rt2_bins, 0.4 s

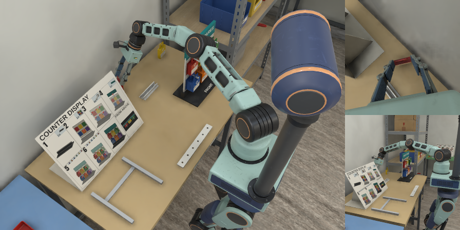R 746 -115 911, 24 42 -87, 87 -49 0, 56. Base. Camera -75 672 2018, 34 -52 -79, -84 -55 0

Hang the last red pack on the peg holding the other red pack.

0 128 127 128 128 128 128 192 128 128 128
